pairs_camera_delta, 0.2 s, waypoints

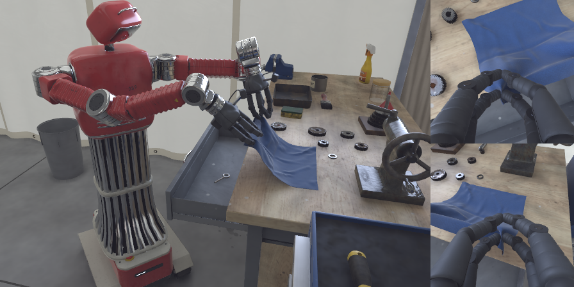R 122 -22 1043, 75 56 35, 8 45 -89, 0, tips 18 -4 147, 18 6 148, -18 6 148, -18 -10 148. L 175 -105 1224, 27 93 25, -58 36 -73, 0, tips 18 4 148, 18 -6 149, -18 -8 147, -18 6 147. Camera 744, 1 -89 -45

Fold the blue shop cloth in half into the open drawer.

R: position x=-2 y=-89 z=-43 rotation rx=+0.2 ry=+2.5 rz=-4.9 thumb thumb_x=+0 thumb_y=+17 thumb_z=-9 index index_x=+0 index_y=-25 index_z=-14 middle middle_x=+0 middle_y=-24 middle_z=-13 ring ring_x=+0 ring_y=+25 ring_z=-12 | L: position x=+1 y=-88 z=-44 rotation rx=+0.0 ry=+0.6 rz=+0.2 grip=+1 thumb thumb_x=+0 thumb_y=-18 thumb_z=-10 index index_x=+0 index_y=+28 index_z=-16 middle middle_x=+0 middle_y=+24 middle_z=-13 ring ring_x=+0 ring_y=-24 ring_z=-14
